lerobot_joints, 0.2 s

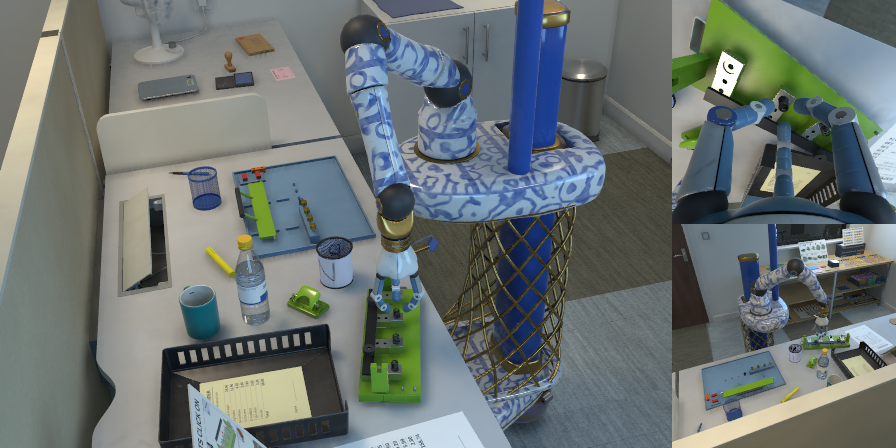R joints -30 51 33 110 -50 35 20, 295 360 87, 1 -1 -100, 22 98 -1, 26, tips 0 -21 146, 18 11 147, -18 11 147. Torso joints 593. Base. Camera 635 1588 1106, -15 -83 -54, -97 22 -6
{"j1.pos": -30.5, "j2.pos": 50.9, "j3.pos": 33.5, "j4.pos": 110.5, "j5.pos": -49.9, "j6.pos": 35.0, "j7.pos": 20.1, "grip.pos": 19, "thumb_x.pos": 0.0, "thumb_y.pos": -21.0, "thumb_z.pos": 146.4, "index_x.pos": 18.3, "index_y.pos": 10.8, "index_z.pos": 146.9, "middle_x.pos": -18.4, "middle_y.pos": 10.5, "middle_z.pos": 146.5, "t1.pos": 593.3, "forward.pos": 0.0, "left.pos": 0.0, "turn_left.pos": 0.0}

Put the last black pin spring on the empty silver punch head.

{"j1.pos": -27.7, "j2.pos": 47.0, "j3.pos": 34.4, "j4.pos": 113.7, "j5.pos": -47.7, "j6.pos": 35.0, "j7.pos": 20.6, "grip.pos": 13, "thumb_x.pos": 0.0, "thumb_y.pos": -18.5, "thumb_z.pos": 145.9, "index_x.pos": 15.3, "index_y.pos": 8.8, "index_z.pos": 145.9, "middle_x.pos": -14.9, "middle_y.pos": 8.5, "middle_z.pos": 145.5, "t1.pos": 593.4, "forward.pos": 0.1, "left.pos": -0.1, "turn_left.pos": 0.0}
